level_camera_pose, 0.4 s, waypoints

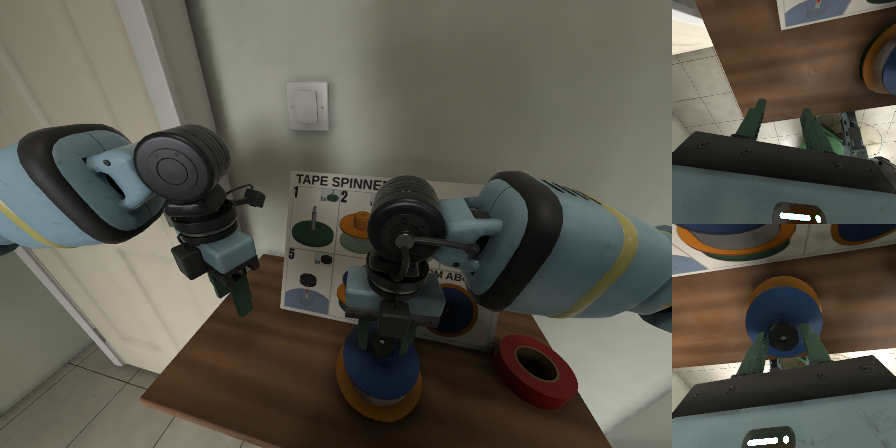R 69 315 201, 0 100 0, 99 0 -13, 46. L -159 270 243, 0 100 0, 80 0 -60, 49. Base. Head 13 30. Camera 413, 0 50 87, 100 0 0
R517579300500600500599500487046 L460567311500600500580500440049 B500500500 E500500

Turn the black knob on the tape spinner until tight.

R517579300500600500574500567046
